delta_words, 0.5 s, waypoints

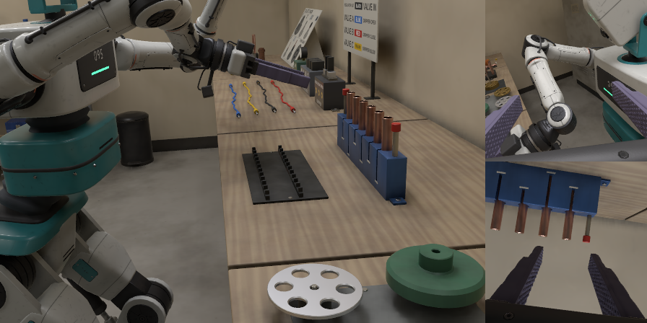R 119 193 1147, 94 33 6, -6 0 100, 65. L -110 -17 1239, -36 21 -91, -93 1 37, 128. Camera 372, -2 32 95, 100 6 0

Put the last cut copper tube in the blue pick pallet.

done
